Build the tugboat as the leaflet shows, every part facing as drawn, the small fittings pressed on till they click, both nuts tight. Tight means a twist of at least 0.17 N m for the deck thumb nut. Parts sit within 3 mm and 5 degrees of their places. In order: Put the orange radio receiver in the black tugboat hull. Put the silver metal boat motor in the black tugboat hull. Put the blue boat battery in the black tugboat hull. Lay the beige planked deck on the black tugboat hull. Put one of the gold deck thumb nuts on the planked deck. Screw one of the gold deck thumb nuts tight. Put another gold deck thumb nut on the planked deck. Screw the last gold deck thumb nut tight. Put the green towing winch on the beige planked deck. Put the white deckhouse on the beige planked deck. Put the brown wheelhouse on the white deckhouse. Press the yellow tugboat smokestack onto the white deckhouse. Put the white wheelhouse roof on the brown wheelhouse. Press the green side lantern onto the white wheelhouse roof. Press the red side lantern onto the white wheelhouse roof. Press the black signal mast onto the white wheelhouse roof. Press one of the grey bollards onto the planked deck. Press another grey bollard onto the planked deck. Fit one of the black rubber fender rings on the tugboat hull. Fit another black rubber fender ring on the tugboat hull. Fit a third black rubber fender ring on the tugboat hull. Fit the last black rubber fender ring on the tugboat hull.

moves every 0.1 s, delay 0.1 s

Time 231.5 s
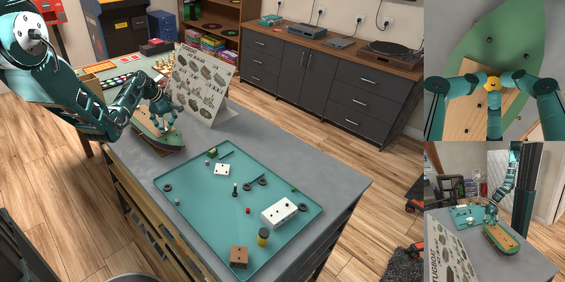C539 R452663475500600500413500451017t500481651i514508651m487507651e426604401

R501499500500521500500
R501499500500521500500
R501499500500521500500
R501499500500521500500
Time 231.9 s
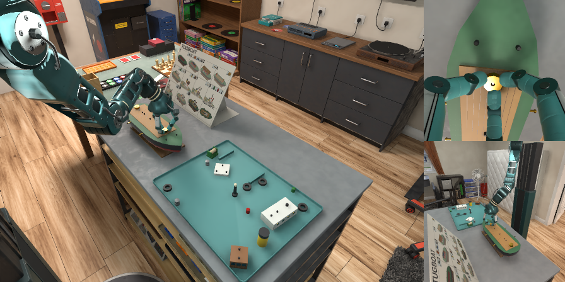C539 R452663475500600501402500479017t500481651i514508651m487507651e426601405

R501499499499522500500
R501499499499522500500
R501499499499522500500
R501499499500522500500
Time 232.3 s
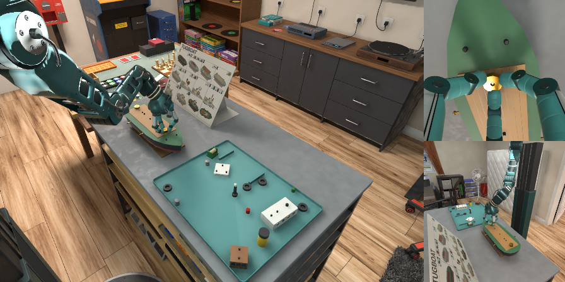C539 R452663475500600500400500505017t500480651i514508651m487507651e426598410

R501499499500522500500
R501499498500522500500
R502499498500520500500t500520490i479488487m520487486
R502499498499513501500
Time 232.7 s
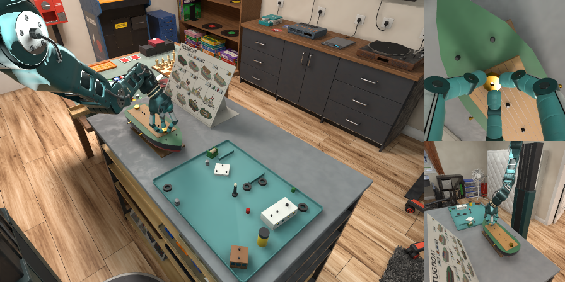C539 R452663475501600501406500534017t500480651i514508651m487507651e426592416

hold
Ri479487486m520487486
R501500497500501500500m520487486
Rm520487486
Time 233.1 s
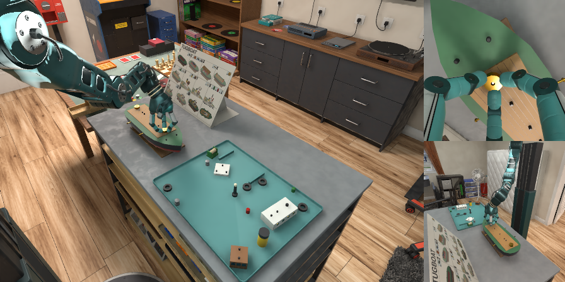C539 R452663475500600500408500540017t500480651i514508651m487507651e427590418

Rm520486486
R500500499500500500500m520486486
Rm520486486
Rm520486486
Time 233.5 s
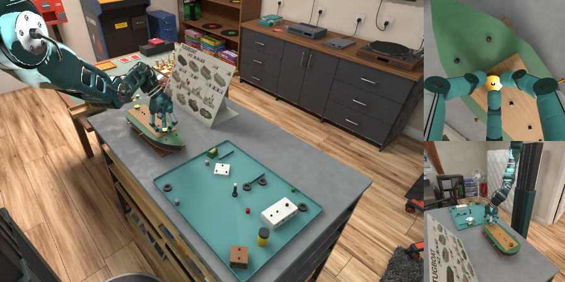C539 R452663475500600500408500540017t500480651i515508651m487507651e427590418

Rm520486486
R500500500500500500500m520486486
Rm520486486
Rm520486486
Rt500520489m520486486
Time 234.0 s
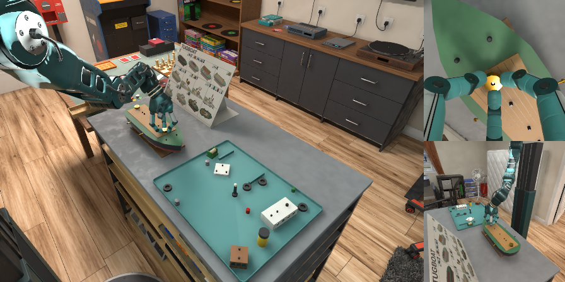C539 R452663475500600500408500539017t500480651i514508651m487507651e427590418

Rt500518491i480488488m518488488
Rt500508496i491494495m508494495
Rt500499500i500500501m500500501
Rt500499500i501500500m499501500
Rt500499500i501501500m499501500
Rt500498500i501501499m498501499
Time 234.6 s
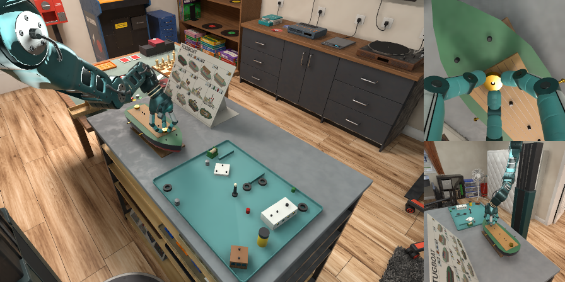C539 R452663475500600500408500539022t500478652i517510652m485508651e427590418

Rt500497500i502501500m498501500
Ri502501500m498501500
Rt500499500i503502500m497502500
Ri503502500m496503501
Rm496503501
Rt500500501i502501501
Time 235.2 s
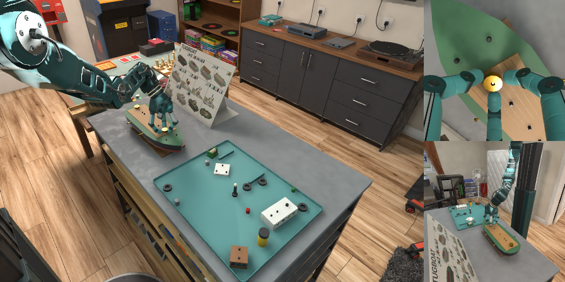C539 R452663475500600500408500539029t500475652i520512652m481511651e427590418

Rm498501501
Rm498501501
Rt500499500
hold
R500494499500501500500
R500486498500502500500t500501500m501500500
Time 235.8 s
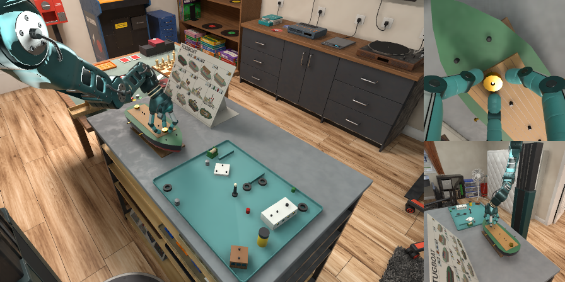C539 R452663475500600500408500539034t500474653i522512653m478513653e427590418

R497473501499495500500
R492460508499485500500
R484453519500475500500
R477451528500468500500
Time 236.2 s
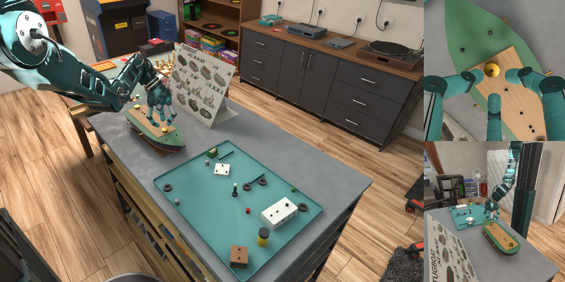C539 R450652477500600500405500532032t500475653i522512653m479512653e426592417

R473449533500464499500
R471449534501463499500
R472450534501463499500
R473450534501463500500
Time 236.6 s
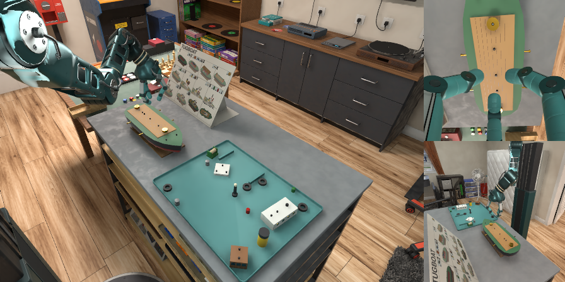C539 R440631489501600501401501483032t500476653i522512653m479512653e421587421

R473449534501463500500
R473449533501463500500
R472449534501463500500
R472450534501464500500
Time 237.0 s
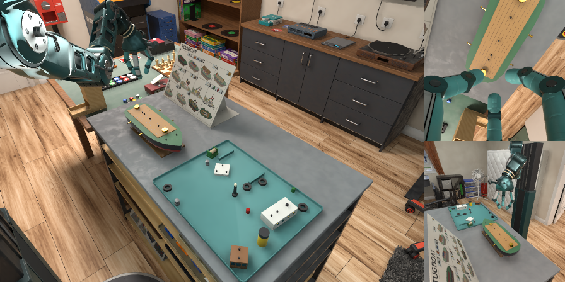C539 R429610504501600502424502435032t500476653i522512653m479512653e417576429

R473452532501465500500
R475455530501467500500
R482466523501474500500
R489481514501482501500
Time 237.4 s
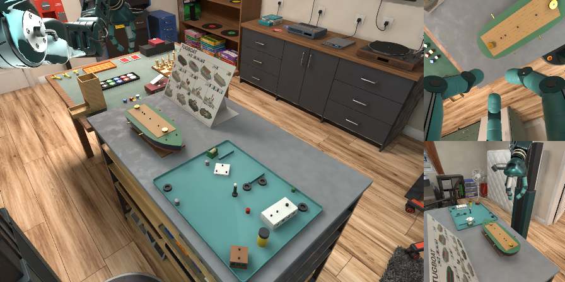C539 R418590518500600503465503406032t500476653i522512653m479512653e415557438

R495494506501491501500
hold
hold
R500501500500500500500
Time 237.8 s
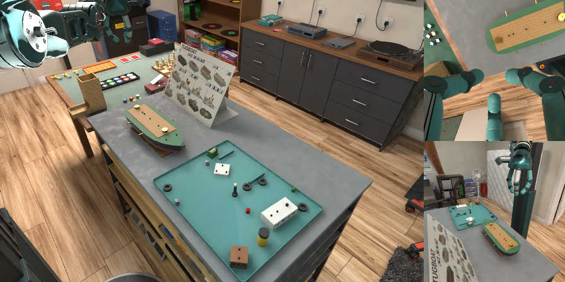C539 R415585521500600504481504402032t500476653i522512653m479512653e415550440

hold
hold
hold
R501501499
R501504499e500505500
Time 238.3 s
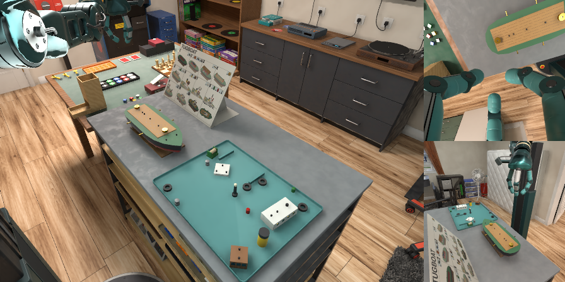C539 R414585522500600504481504402032t500476653i522512653m479512653e415550440

R500509500e500510500
R500514500e500514500
R500518500e500517500
R500521500e500520500
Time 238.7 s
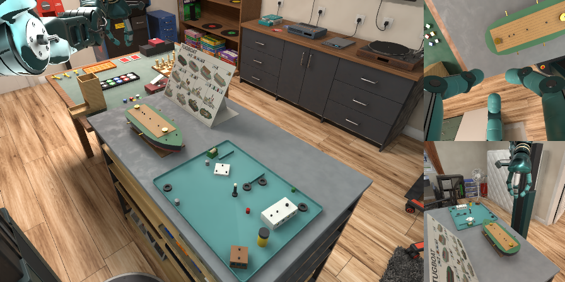C539 R415589521500600504481504402032t500476653i522512653m479512653e415554440

R500526500e500524500
R500526500e500525500
R500526500e500525500
R500523500e500524500
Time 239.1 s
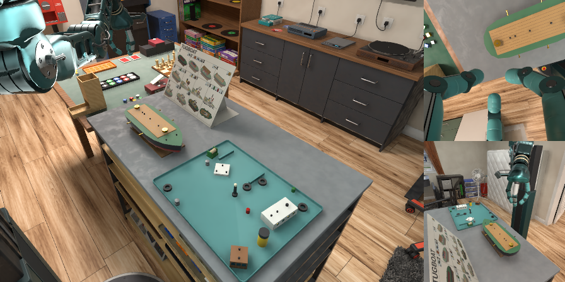C539 R415599521500600504481504402032t500476653i522512653m479512653e415564440

R500523499e500524500
R500522499e500523500
R500521500e500521500
R500521500e500521500
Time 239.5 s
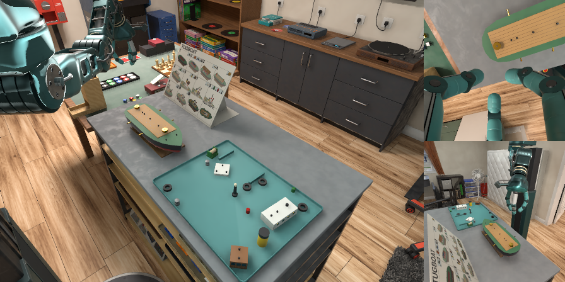C539 R415609521500600504481504402032t500476653i522512653m479512653e415574440

R500521500e500521500
R500521500e500521500
R500521500e500522500
R500522500e500523500
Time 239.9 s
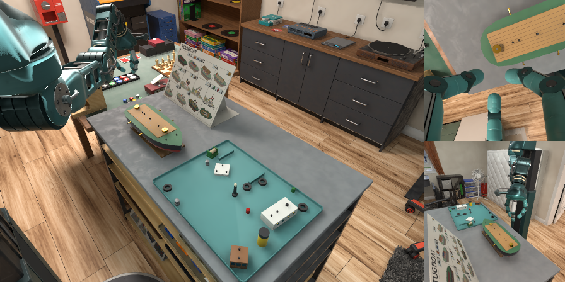C539 R415618521500600504481504402032t500476653i522512653m479512653e415582440

R500523500e500524500
R500524500e500524500
R500523500e500523500
R500523499e500523500
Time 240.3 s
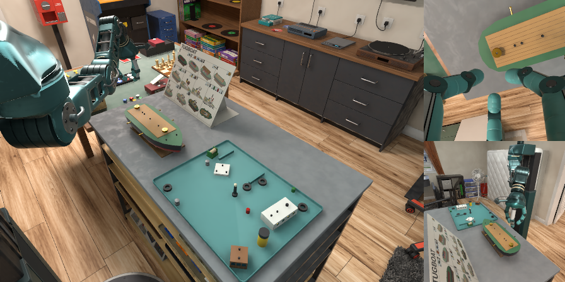C539 R415627522500600504481504402032t500476653i522512653m479512653e415592440

R500521500e500521500
R500522500e500522500
R501523500e500523500
R501522499e501523500
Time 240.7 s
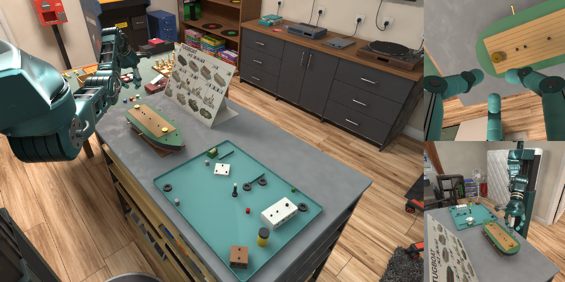C539 R414637522500600504481504402032t500476653i522512653m479512653e415601440

R500521500e500521500
R500521500e500521500
R500521500e500521500
R500520500e500521500
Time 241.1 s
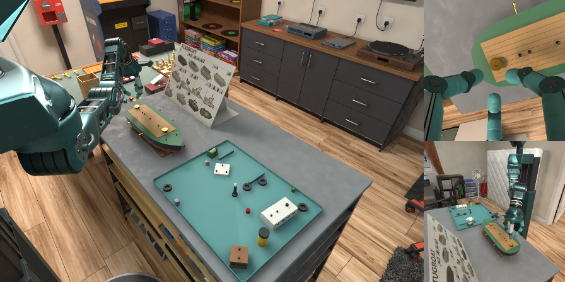C539 R415646521500600504481504402032t500476653i522512653m479512653e415611440

R500520500e500521500
R500517500e500519501
R500513500e500516501
R500509500
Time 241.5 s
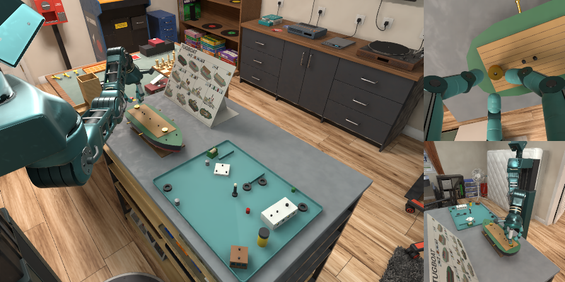C539 R415654521500600504481504402032t500476653i522512653m479512653e415619440

hold
hold
R500501499
hold
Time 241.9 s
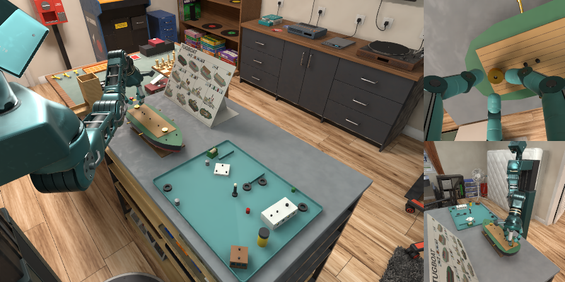C539 R415656521500600504481504402032t500476653i522512653m479512653e415622440

hold
R499507500
R499513499
R498516499499499500500
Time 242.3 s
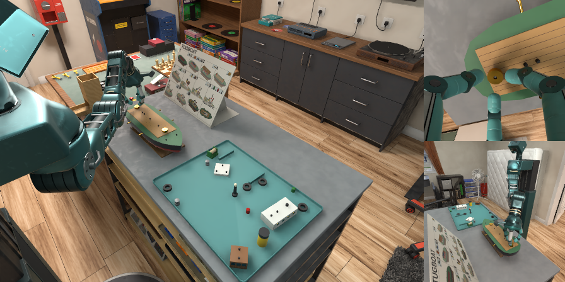C539 R414658521500600504481504402032t500476653i522512653m479512653e415623439

R499514500
R499509500
hold
hold
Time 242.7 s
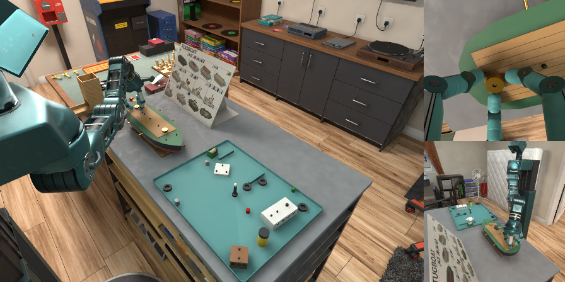C539 R414663521500600503482503402032t500476653i521512653m479512653e414625439

Rt500503500i497498500m503498500
Rt500505500i495497500m505497500
Rt500505500
Rt500505500i495497500m505497500
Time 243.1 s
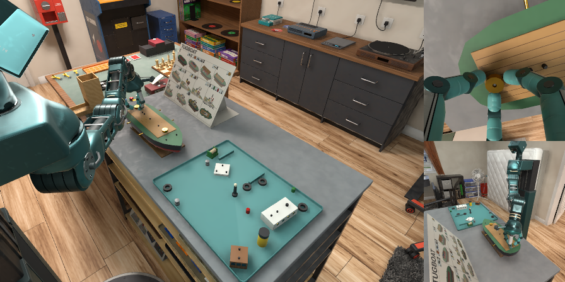C539 R414663521500600503482503402025t500479653i518511653m482510653e414625439

Rt500503500i497499500m502499500
Rt500507497i491495496m509495496
Rt500513493i483490490m517490490
Rt500518490i478487485m522487485
hold
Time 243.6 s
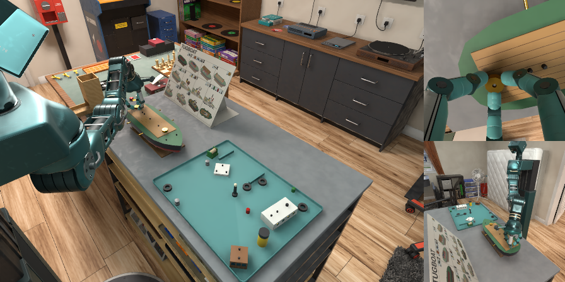C539 R414663521500600503482503402019t500482652i516509652m485509652e414625439

Ri478487486m522487485
Rt500517491
Rm523487485
R500499500500501500500
R500499500500507500500
R499499500500513500500t500512493i483490490m518490489
R499499500500516500500t500513493i482490489m519489488
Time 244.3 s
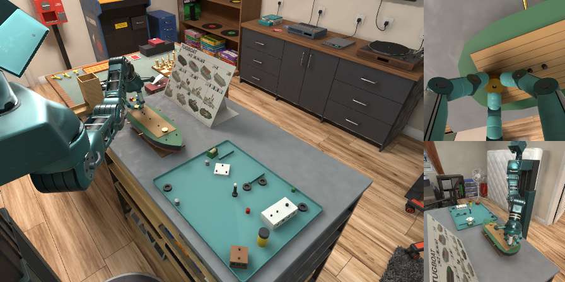C539 R414663521499600503479503402018t500483652i515509652m485509652e414624439

R500499500500517500500t500516492i479488487m521488486
R500499500501517500500t500518491i477487485m523487485
R500499501501518500500t500519490i476486484m524486484
R501499501500518501500t500520489
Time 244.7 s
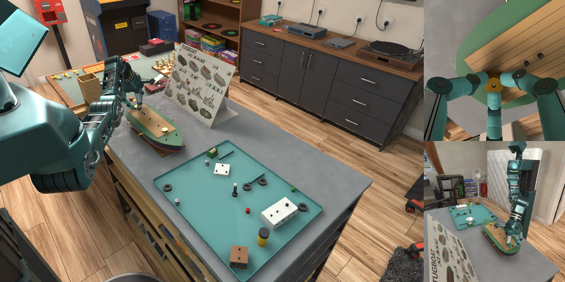C539 R414663521500600503457503410017t500482652i515509651m486508651e412622440

R501499501500517501500
R501499501500511500500
hold
hold
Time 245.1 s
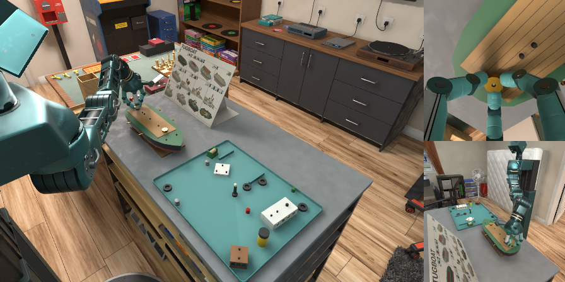C539 R414663521500600503439502421017t500482652i515509651m487508651e410616441

hold
Rt500510495i488493493m512493493
Rt500499500i499500500m501500500
Ri501500500m499500500
Rt500499500i501501500m499501500
Rt500498499i501501499m499501499
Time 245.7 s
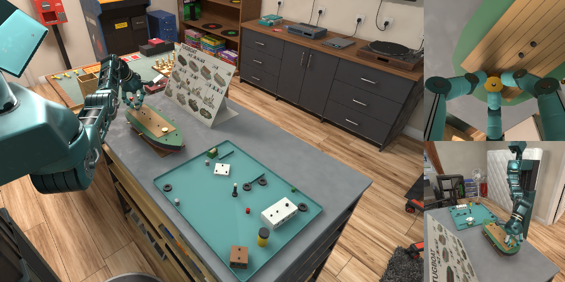C539 R414663521500600503439502421021t500480652i516509652m485509652e410615441

Rt500497500i501501499m499501499
Rt500496500i504502500m495503500
Ri504502501m494504501
Rt500498501
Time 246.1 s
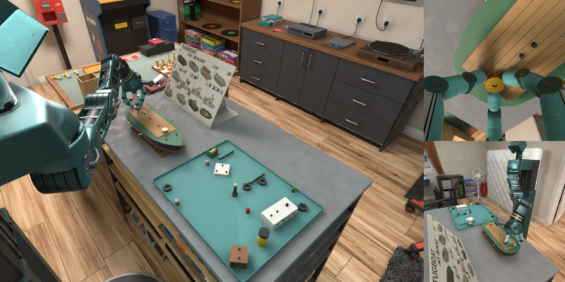C539 R414663521500600503438502421026t500477652i518511651m483510652e410615441

Rm498501501
Rt500499500
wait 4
R500501499
Ri501501500
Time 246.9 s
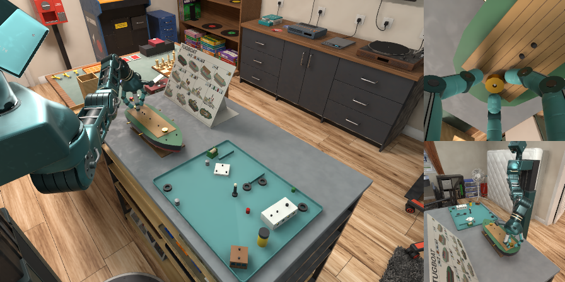C539 R414663521500600503438502421033t500475652i521512652m478513653e410615441

hold
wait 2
R500498500
R500493500m499500500e500493500
R500486501e500486499
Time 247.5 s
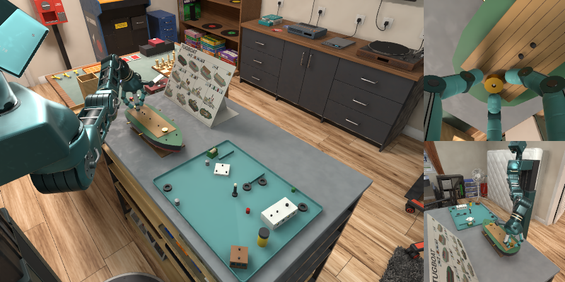C539 R414663521500600503438502421034t500475652i522513652m478512653e410615441

R500480500e500481500
R500477499e500479500
R500472500e500475500
R500476500e500478500
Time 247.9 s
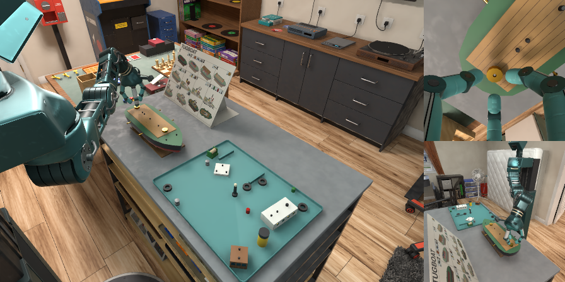C539 R414654521500600503438502421034t500475652i522513652m478513653e410606441

R500479500e500480500
R500482500e500481499
R500480500e500480500
R500482500e501481499
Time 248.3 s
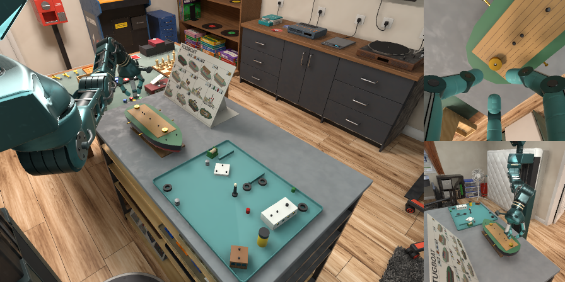C539 R414646521500600503438502421034t500475652i522513652m478513653e410600441

R500480500e501480499
R500479500e500479500
R500480500e500481499
R500482499e500482500
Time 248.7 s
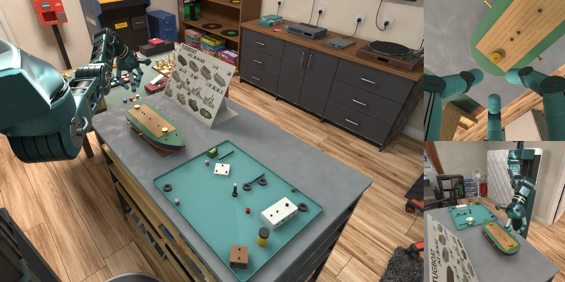C539 R414637521500600503438502421034t500475652i522513652m478513653e410591441

R500479500e500479500
R500481500e500481500
R500484500e500484500
R500484500e501485499
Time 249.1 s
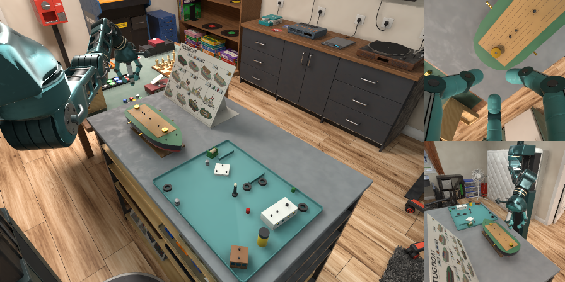C539 R414629521500600503438502421034t500475652i522513652m478513653e410582441

R500483500e500484500
R500483500e500483499
R500482500e501482499
R500483500e501482499
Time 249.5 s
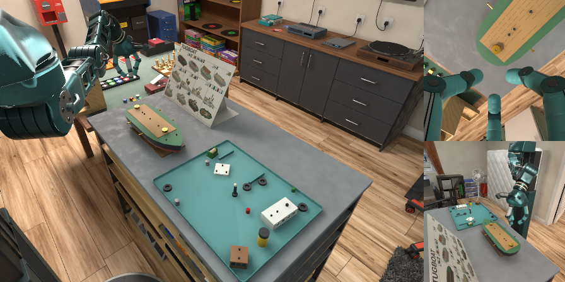C539 R414623521500600503438502421034t500475652i522513652m478513653e410576441

R500482499e500482500
R501482500e501481499
R500484500e500482500
R500489500e500487499
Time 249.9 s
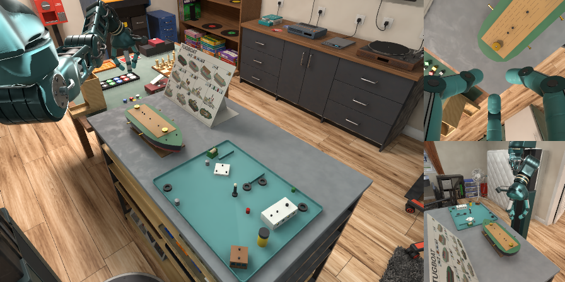C539 R414615521500600503438502421034t500475652i522513652m478513653e410568441

Re500494499
hold
hold
hold
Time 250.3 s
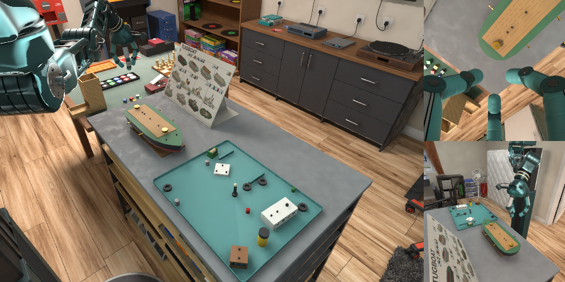C539 R414612521500600503438502421034t500475652i522513652m478513653e410565441

hold
R503497498503505504500i499500500m502499499
R507497495506510509500t500505498i493496497m508495496
R514503490509516515500t500501500i499499500m502499500
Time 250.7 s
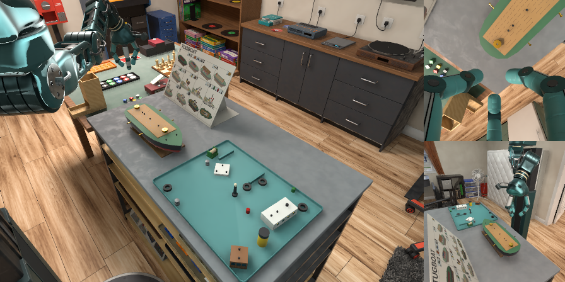C539 R414612521496600506435502424033t500475652i522513652m479512652e410567440

R520509486510521520500t500504499i494497498m506497498
R524514482511525524500t500498502i502501502m497502502
R528517479512531530500t500502500i497498499m503498499
R530520476511536534500t500499501i503501501m497502501
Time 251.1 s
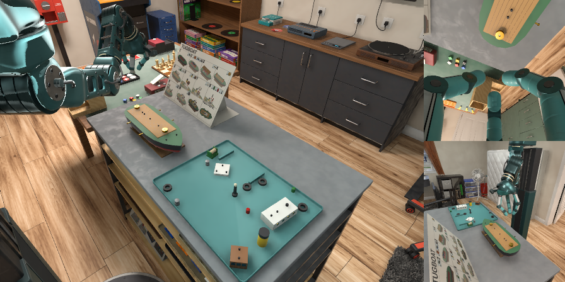C539 R422616515473592527415490448026t500477652i518510651m482510651e419589434

R531521475509539535500i502501501m498501501
R531520475507540535500
R530520476505541534500
R529520476503542532500
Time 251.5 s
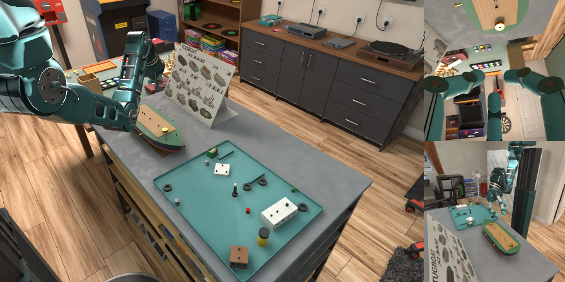C539 R434623506457568560414450495029t500477652i520511652m480511652e431610419

R528521476501543531500
R528521477500544529500
R528520477500546528500
R528520477500547526500
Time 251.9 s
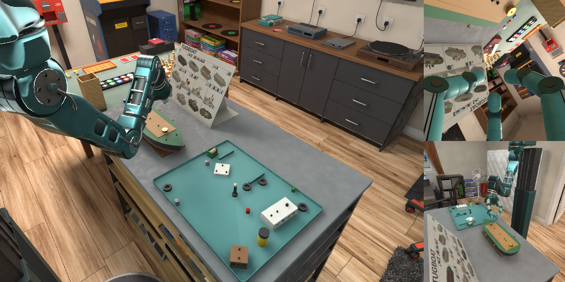C539 R446632496478550583454419537029t500477652i520512653m480511652e434622403

R528520477501547525500
R528520478502547524500
R528519478504548523500
R528519479505548523500
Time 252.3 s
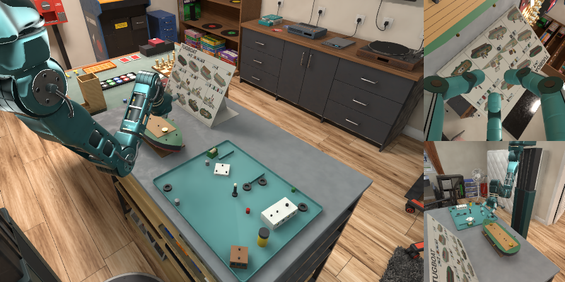C539 R459640487519547586515412545029t500477652i520512653m480511652e431629392

R528519479506548524500
R529519479507547525500
R529519478507546527500
R529519478508545529500
